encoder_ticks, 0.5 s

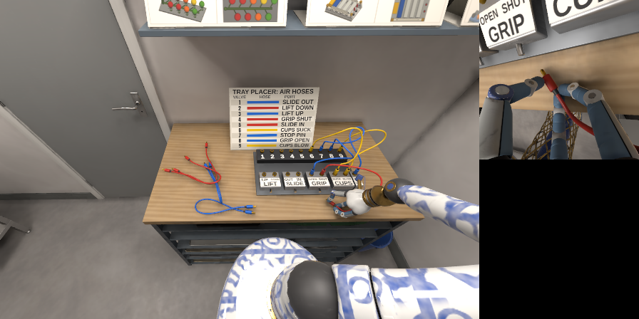R joints 100 57 61 120 -43 37 116, 369 -238 21, 26 29 -92, -61 -69 -39, 18, tips 0 -34 147, 8 3 146, -7 4 147. Torso joints 595. Base. Head 0 50. Camera 17 151 735, 64 0 -77, 0 -100 0
3182,2691,2737,3409,1563,2473,3366,18,0,-34,147,8,3,146,-7,4,147,595,0,0,2048,2048,2617

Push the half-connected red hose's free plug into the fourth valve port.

3219,2684,2724,3444,1595,2389,3416,17,0,-33,147,7,3,146,-7,4,147,595,0,0,2048,2048,2617
